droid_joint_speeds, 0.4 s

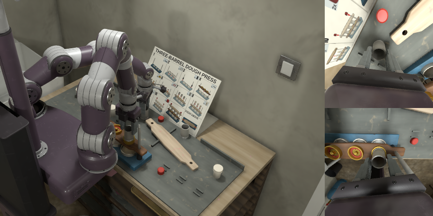R joints -22 10 37 115 0 18 -165, 326 -82 173, 0 0 -100, 12 -99 0, 47. L joints -18 63 22 48 0 47 128, 561 30 69, 0 1 -100, -94 -34 0, 40. Torso joints 778. Base. Camera -467 -836 1226, 61 45 -65, 62 -78 4

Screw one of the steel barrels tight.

[0.00, 0.00, 0.00, 0.00, 0.00, 0.00, 0.02, 0.61, 0.00, 0.00, 0.00, 0.00, 0.00, 0.00, 0.00, 0.62, 0.000, 0.000, 0.000, 0.000]
